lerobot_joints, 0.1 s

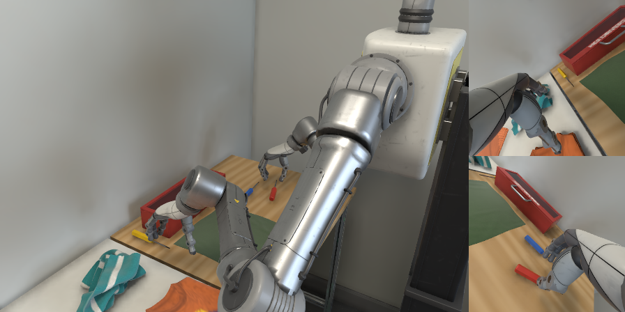R joints 6 54 -50 119 9 -50 50, 482 -261 879, 2 1 -100, 95 31 3, 42, tips 14 22 134, 24 80 136, 7 80 135, -11 80 131. L joints 2 52 -37 128 10 -70 57, 482 303 942, 0 0 -100, -100 -1 0, 104, tips 9 10 133, 25 -112 135, 7 -113 135, -11 -113 131. Torso joints 891. Base. Camera -85 913 1570, 49 -77 -42, -84 -54 1
{"right_j1.pos": 6.2, "right_j2.pos": 54.1, "right_j3.pos": -49.8, "right_j4.pos": 119.0, "right_j5.pos": 8.5, "right_j6.pos": -49.8, "right_j7.pos": 50.3, "right_grip.pos": 40, "right_thumb_x.pos": 13.8, "right_thumb_y.pos": 21.6, "right_thumb_z.pos": 134.3, "right_index_x.pos": 24.4, "right_index_y.pos": 79.8, "right_index_z.pos": 135.6, "right_middle_x.pos": 6.8, "right_middle_y.pos": 79.7, "right_middle_z.pos": 135.3, "right_ring_x.pos": -11.2, "right_ring_y.pos": 80.2, "right_ring_z.pos": 131.4, "left_j1.pos": 1.8, "left_j2.pos": 51.9, "left_j3.pos": -36.9, "left_j4.pos": 128.2, "left_j5.pos": 9.9, "left_j6.pos": -69.8, "left_j7.pos": 57.0, "left_grip.pos": 100, "left_thumb_x.pos": 8.8, "left_thumb_y.pos": 9.9, "left_thumb_z.pos": 133.1, "left_index_x.pos": 24.9, "left_index_y.pos": -112.5, "left_index_z.pos": 134.8, "left_middle_x.pos": 6.5, "left_middle_y.pos": -112.6, "left_middle_z.pos": 135.3, "left_ring_x.pos": -11.3, "left_ring_y.pos": -113.2, "left_ring_z.pos": 131.3, "t1.pos": 890.9, "forward.pos": 0.0, "left.pos": 0.0, "turn_left.pos": 0.0}

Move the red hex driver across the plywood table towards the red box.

{"right_j1.pos": 6.0, "right_j2.pos": 53.7, "right_j3.pos": -50.9, "right_j4.pos": 116.4, "right_j5.pos": 8.5, "right_j6.pos": -46.2, "right_j7.pos": 48.1, "right_grip.pos": 40, "right_thumb_x.pos": 13.9, "right_thumb_y.pos": 21.2, "right_thumb_z.pos": 134.0, "right_index_x.pos": 24.4, "right_index_y.pos": 79.9, "right_index_z.pos": 135.6, "right_middle_x.pos": 6.8, "right_middle_y.pos": 79.7, "right_middle_z.pos": 135.2, "right_ring_x.pos": -11.2, "right_ring_y.pos": 80.3, "right_ring_z.pos": 131.3, "left_j1.pos": 1.8, "left_j2.pos": 51.9, "left_j3.pos": -36.9, "left_j4.pos": 128.2, "left_j5.pos": 9.9, "left_j6.pos": -69.8, "left_j7.pos": 57.0, "left_grip.pos": 100, "left_thumb_x.pos": 8.8, "left_thumb_y.pos": 9.9, "left_thumb_z.pos": 133.1, "left_index_x.pos": 24.9, "left_index_y.pos": -112.5, "left_index_z.pos": 134.8, "left_middle_x.pos": 6.5, "left_middle_y.pos": -112.5, "left_middle_z.pos": 135.3, "left_ring_x.pos": -11.3, "left_ring_y.pos": -113.2, "left_ring_z.pos": 131.3, "t1.pos": 890.8, "forward.pos": 0.1, "left.pos": 0.0, "turn_left.pos": 0.0}
